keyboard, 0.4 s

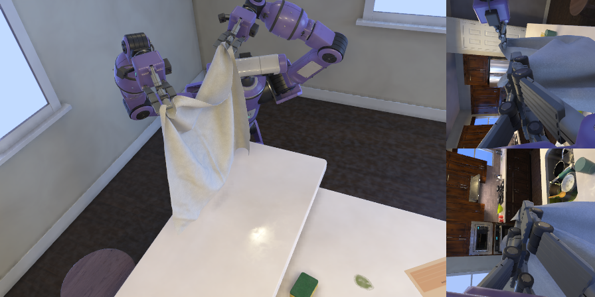R -210 568 838, 42 32 -85, -16 95 28, 0. L -51 570 1144, -45 19 -87, -23 92 31, 0. Camera 1111, -7 66 75, 100 10 0

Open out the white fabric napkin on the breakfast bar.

R> a12 w4 q4 j1 L> a11 w7 i8 q3 j14
